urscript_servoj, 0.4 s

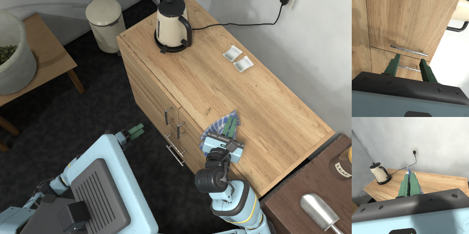R joints 152 75 -58 121 57 -87 -131, 516 -429 860, 95 -24 -19, -25 -97 -1, 4. L joints 69 13 -49 96 15 -23 -74, 632 -67 397, 70 -70 -10, 7 -7 99, 50. Torso joints 204. Camera 121 -319 1767, 39 7 -92, 12 -99 -2
servoj([2.6471, 1.3157, -1.0090, 2.1154, 0.9987, -1.5213, -2.2876]) # right
rq_move(247) # right
servoj([1.2089, 0.2285, -0.8469, 1.6822, 0.2670, -0.3995, -1.2890]) # left
rq_move(139) # left
set_torso([0.204])

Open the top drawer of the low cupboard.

servoj([2.6651, 1.0419, -1.0760, 1.9525, 0.8482, -1.5980, -2.2298]) # right
rq_move(242) # right
servoj([1.2210, 0.2162, -0.8756, 1.6531, 0.2723, -0.4617, -1.2868]) # left
rq_move(146) # left
